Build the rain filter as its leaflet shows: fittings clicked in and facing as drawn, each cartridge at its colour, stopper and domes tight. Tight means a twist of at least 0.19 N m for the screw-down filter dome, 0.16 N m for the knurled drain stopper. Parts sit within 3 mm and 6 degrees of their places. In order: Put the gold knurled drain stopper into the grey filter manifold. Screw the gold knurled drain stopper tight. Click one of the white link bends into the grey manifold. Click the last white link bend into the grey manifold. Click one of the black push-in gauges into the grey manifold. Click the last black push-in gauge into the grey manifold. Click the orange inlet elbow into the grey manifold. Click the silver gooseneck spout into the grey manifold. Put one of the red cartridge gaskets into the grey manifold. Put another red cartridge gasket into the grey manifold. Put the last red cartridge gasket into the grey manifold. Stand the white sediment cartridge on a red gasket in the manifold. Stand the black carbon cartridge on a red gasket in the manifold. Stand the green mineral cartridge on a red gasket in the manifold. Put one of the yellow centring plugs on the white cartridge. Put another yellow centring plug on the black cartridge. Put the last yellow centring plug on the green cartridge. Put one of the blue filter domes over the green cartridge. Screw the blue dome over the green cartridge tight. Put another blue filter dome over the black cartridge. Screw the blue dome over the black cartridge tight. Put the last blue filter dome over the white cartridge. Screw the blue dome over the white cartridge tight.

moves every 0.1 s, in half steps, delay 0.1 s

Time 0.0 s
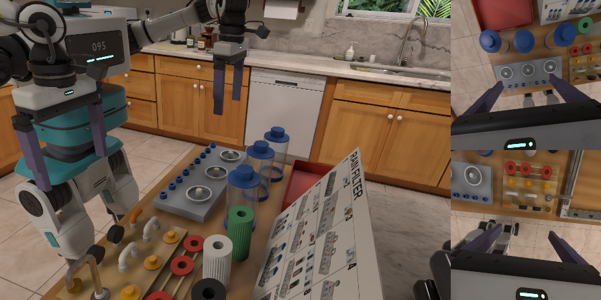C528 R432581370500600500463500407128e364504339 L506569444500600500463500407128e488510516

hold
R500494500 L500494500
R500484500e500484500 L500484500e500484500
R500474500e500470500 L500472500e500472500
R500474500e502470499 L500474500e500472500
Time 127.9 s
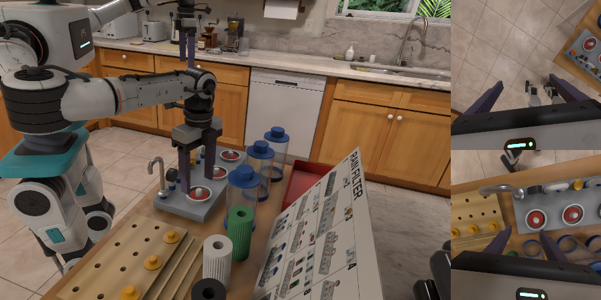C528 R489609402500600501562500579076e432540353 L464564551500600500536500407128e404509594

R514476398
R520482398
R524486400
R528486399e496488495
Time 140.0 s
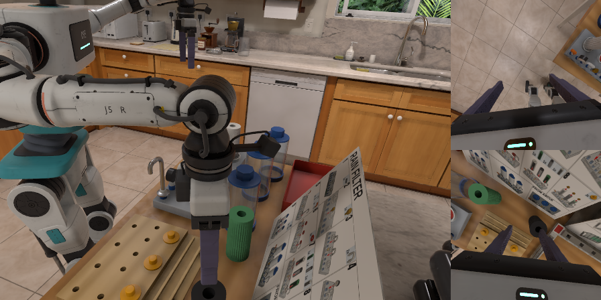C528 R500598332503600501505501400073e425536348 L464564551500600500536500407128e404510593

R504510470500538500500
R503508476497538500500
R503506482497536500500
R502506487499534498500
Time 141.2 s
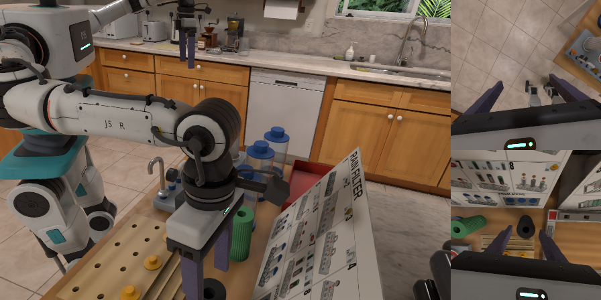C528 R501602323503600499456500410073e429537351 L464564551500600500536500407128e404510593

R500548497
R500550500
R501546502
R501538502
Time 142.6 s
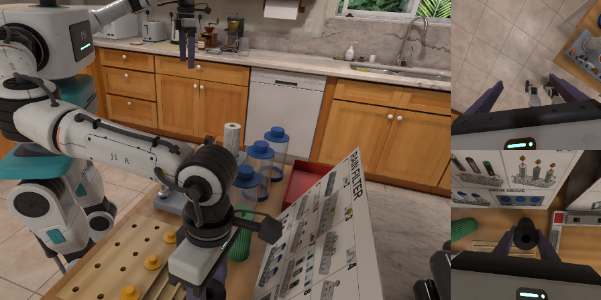C528 R501617323503600499456500410054e430543352 L464564551500600500536500407128e404510593

R499500498500500500490
R500500500500500500490
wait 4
R498490513
R495482531
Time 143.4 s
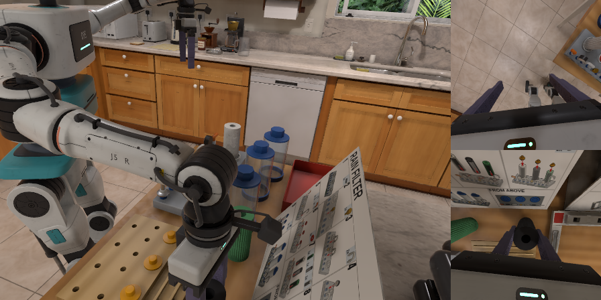C528 R501617323503600499456500410054e430543352 L464564551500600500536500407128e404510593

R491476560
R487474586
R487476601e470484481
R487476607501498502500
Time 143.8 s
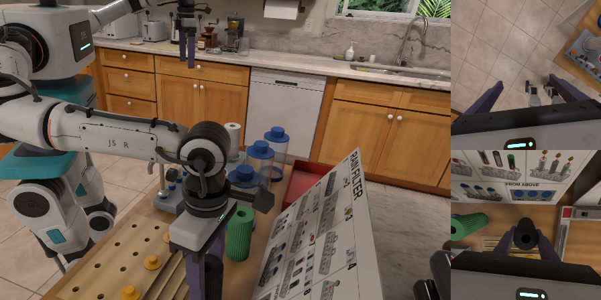C528 R499612335503600498456500410054e423541347 L464564551500600500536500407128e404510593

R489476610
R492476607
R495476607
R497478609
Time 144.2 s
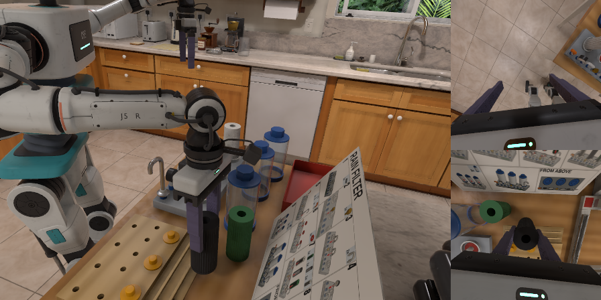C528 R497608358503600498457499410054e421539346 L464564551500600500536500407128e404509593

R498478610
R499478609e532496522
R501478608e536492527
R501480608e542496533
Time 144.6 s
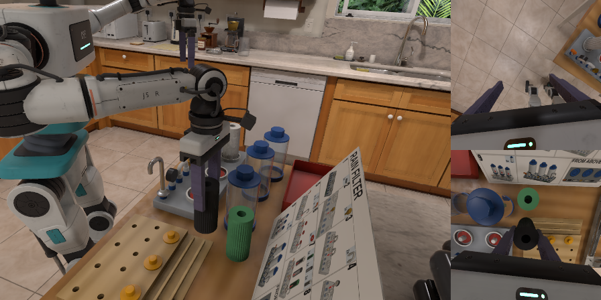C528 R496603382503600498457499410054e427539350 L464564551500600500536500407128e404509593

R501482608e550496542
R504482608
R507484608
R507486608
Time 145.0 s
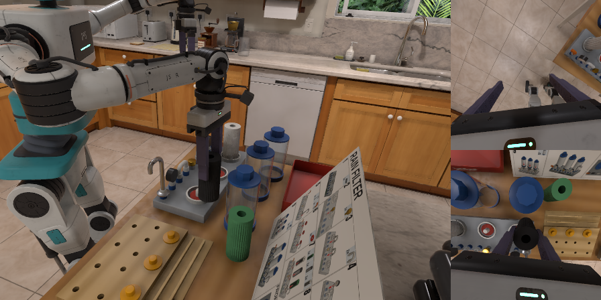C528 R497599405502600498457499410054e438538359 L464564551500600500536500407128e404510593

R509488608
R511492607502498499500
R513500600
R514510589e534498566
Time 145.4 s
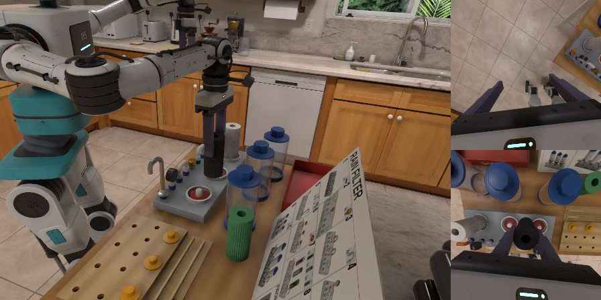C528 R499597429502600498458499409054e449538373 L464564551500600500536500407128e404510593

R510522560
R505526530
R501518510
hold
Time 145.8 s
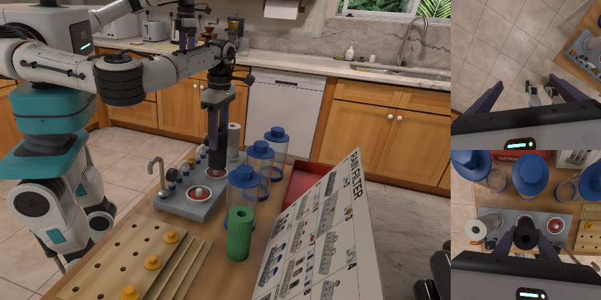C528 R501601443503600498458500409054e454539384 L464564551500600500536500407128e404510593

hold
hold
hold
R500514500
R498526501501500502500
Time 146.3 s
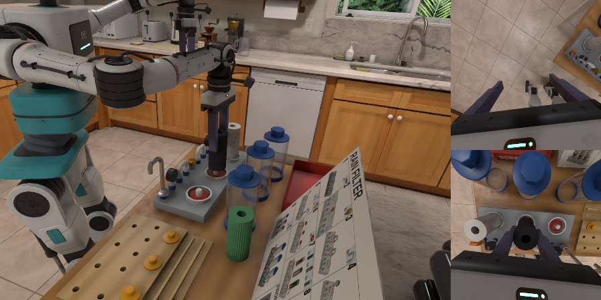C528 R501601443503600499458500409054e454539384 L464564551500600500536500407128e404510593

R497532500
R499528498
R500518500
hold
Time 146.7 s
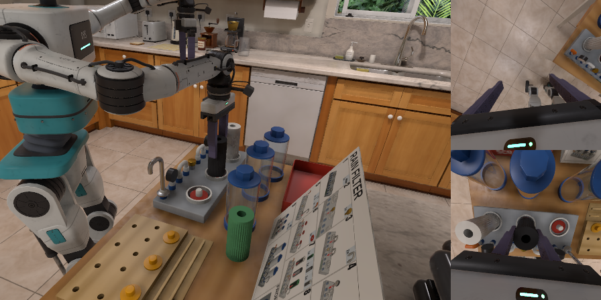C528 R501608443502600499458500409054e454542384 L464564551500600500536500407128e404510593

hold
hold
R500504500500500500519
hold
hold
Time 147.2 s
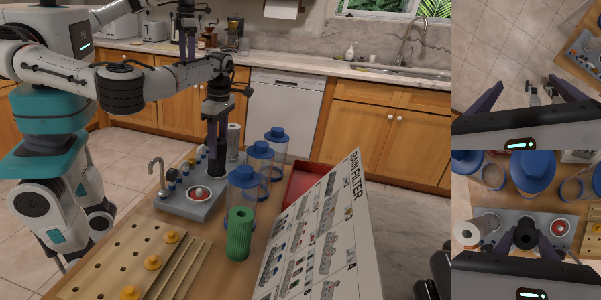C528 R501608443502600499458500409054e454543384 L464564551500600500536500407128e404510593

hold
hold
hold
hold
hold
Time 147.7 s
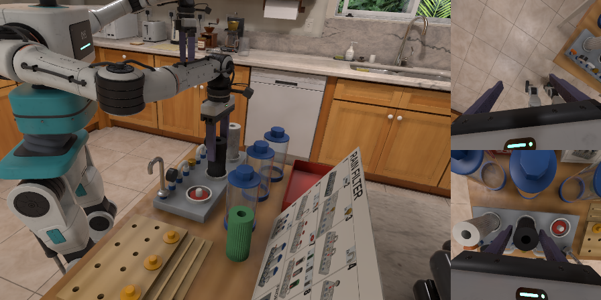C528 R501609443502600499458500409073e454543384 L464564551500600500536500407128e404510593

R500472500
R500444500
R499418498500502500500
R499404496501504502500e504454502
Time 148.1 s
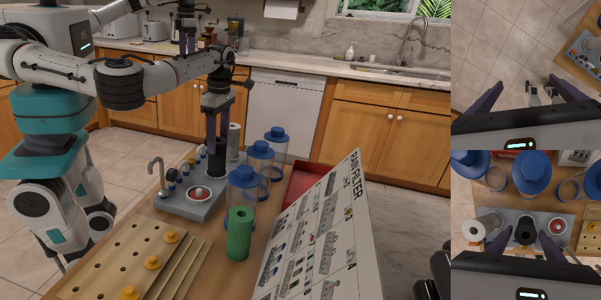C528 R501600443502600499458500409073e454540384 L464564551500600500536500407128e404510593

R498398486501506502500e499448496
R497398476500506500500
R497404463498508501500e490450485
R498410452500508503500e484438482
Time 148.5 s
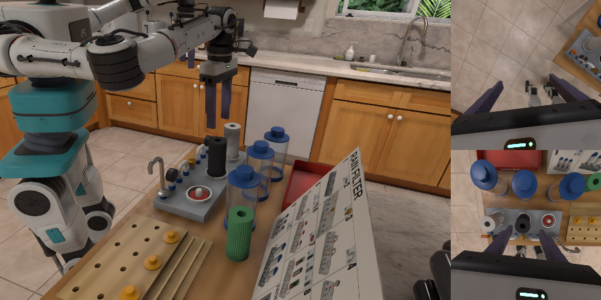C528 R500578439502600500454501411073e454530383 L464564551500600500536500407128e404509594

R500416442500508503500e475432474
R503422431500508500500e471436470
R507432423500508500500e471450470
R510442414498508501500e471458472
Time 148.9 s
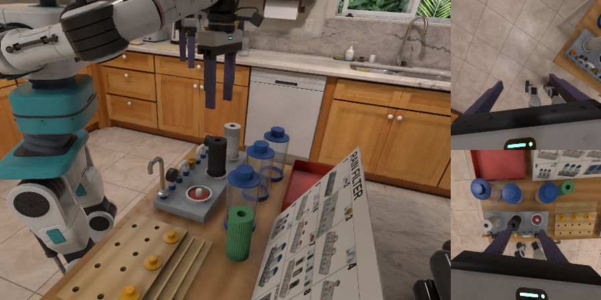C528 R501559423501600500448500415073e447514375 L464564551500600500536500407128e404509593

R516452409498508501500e475470477
R519462406500508500500e476474478
R524478402500508500500e477482480
R525492401500508500500e486492483
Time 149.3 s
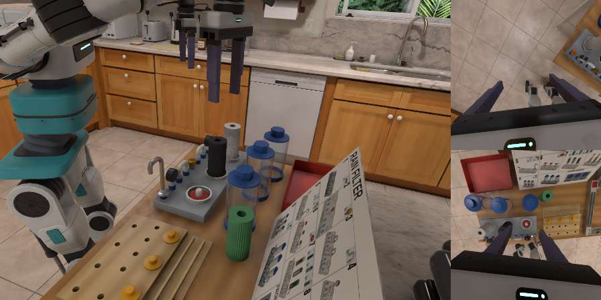C528 R504551405501600500443500418073e443509371 L464564551500600500536500407128e404510593

R528514404498508501500
R530534410498508501500
R530558418498508501500
R526574432499506498500
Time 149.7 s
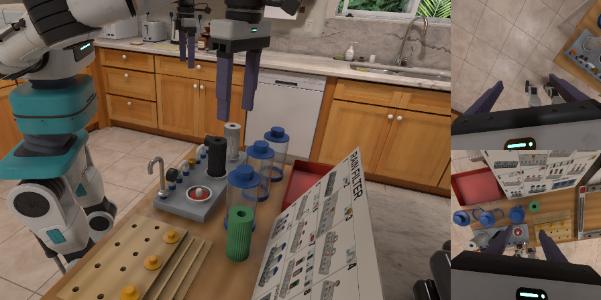C528 R510555385499600500438500421073e441510369 L464564551500600500536500407128e403510593

R521586448499506498500
R517594459499506498500
R513598470500504500500e498538486
R510600478500504500500e498534489
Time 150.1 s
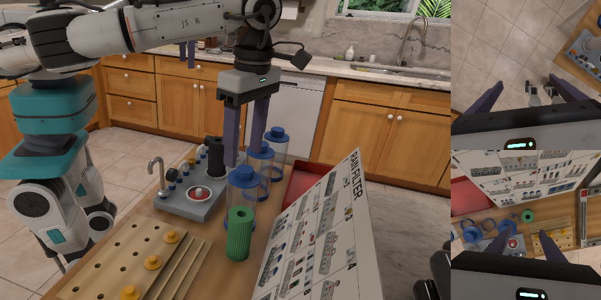C528 R515575374499600500435500424073e441519365 L464564551500600500536500407128e403510593

R507600486e498542489
R503598492499504498500
R502580496
R502558499
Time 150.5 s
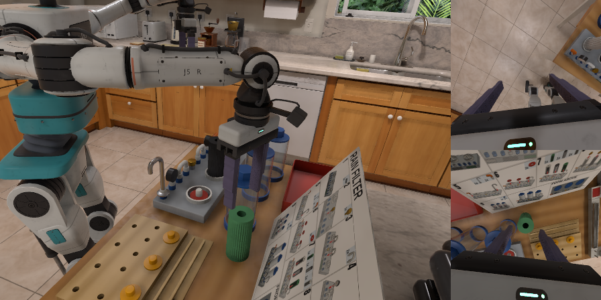C528 R516596371499600500433499426073e441528363 L464564551500600500536500407128e403510593

R500530500
hold
R500500500
hold
R500502500
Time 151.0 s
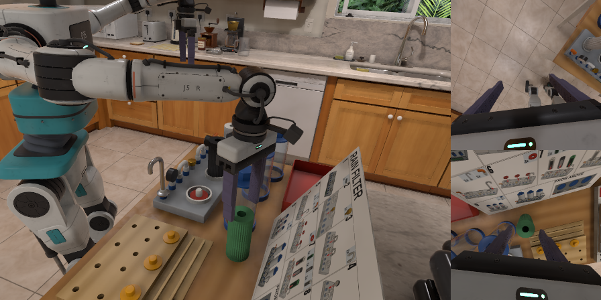C528 R516602371500600500433500426073e441531363 L464564551500600500536500407128e404510593

R501518502
R501536502
R503548500
R502550499
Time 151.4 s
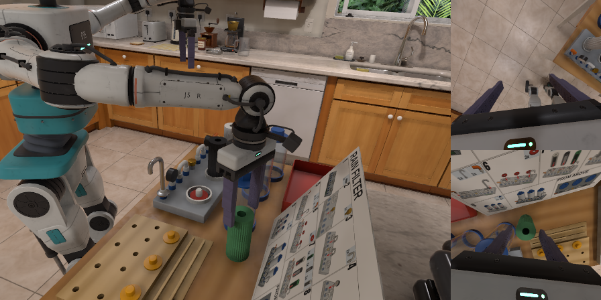C528 R516609371499600500433500426073e442534363 L464564551500600500536500407128e404510593

R500546500
R500538500
R500524500
hold
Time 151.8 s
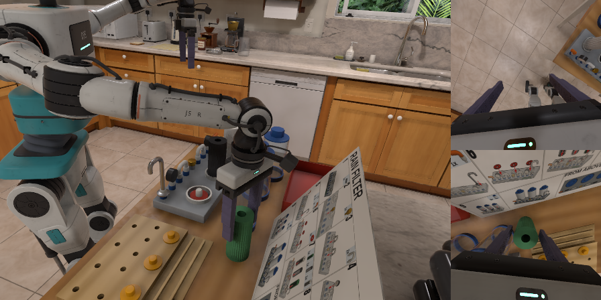C528 R516616371500600500433500426073e442537364 L464564551500600500536500407128e404510593

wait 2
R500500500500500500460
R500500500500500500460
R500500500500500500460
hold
